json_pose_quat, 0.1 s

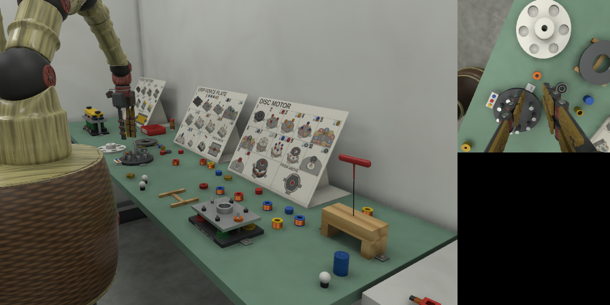R 348 637 97, 0 -1 -100, 78 62 0, 35. Base. Camera 98 -934 449, 40 87 -28, 91 -42 -1
{"arm": {"position": [0.348, 0.637, 0.097], "rotation": [0.003, 0.434, 0.901, -0.002], "gripper": 0.035}, "base": [0.000, 0.000, 0.000]}

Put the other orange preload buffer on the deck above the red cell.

{"arm": {"position": [0.345, 0.659, 0.063], "rotation": [0.000, 0.442, 0.897, 0.002]}}
